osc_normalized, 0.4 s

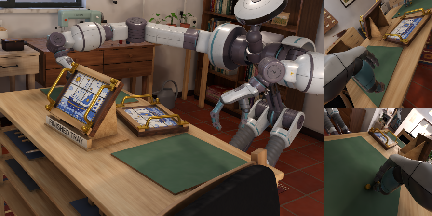R 737 -626 30, 0 3 -100, -1 100 3, 7, tips 20 38 154, 30 65 154, 6 66 155. L 678 257 121, 0 0 -100, -71 70 0, 66, tips 21 -15 153, 30 -101 155, 5 -101 154. Base. Camera 1997 1104 693, -70 -63 -32, -69 72 8

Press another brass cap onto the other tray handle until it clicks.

[-0.002, -0.002, 0.019, 0.000, 0.000, 0.000, 0.99, 0.000, 0.000, 0.000, 0.000, 0.000, 0.000, 0.000, 0.000, 0.000, 0.000, 0.000, 0.000, 0.000, 0.000, 0.000, -0.11, 0.000, 0.000, 0.000, 0.000, 0.000, 0.000, 0.000, 0.000, 0.000, 0.000, 0.000, 0.000]
